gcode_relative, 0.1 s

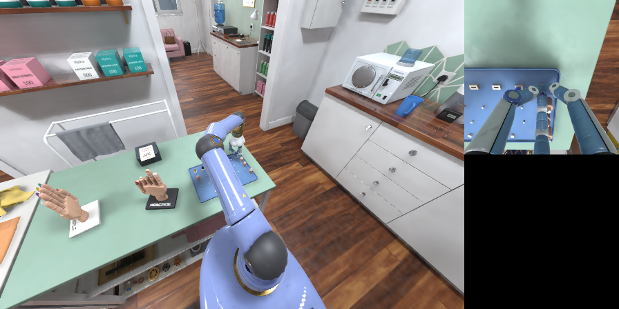R 609 -198 37, 0 0 -100, -50 -87 0, 1, tips 0 -6 147, 7 5 147, -9 6 147. Base. Camera 13 117 731, 62 -30 -72, -43 -90 0

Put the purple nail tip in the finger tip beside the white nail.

G91 G1 X-0.3 Y1.2 Z9.6 A0.0 B0.0 C0.0 S0.0
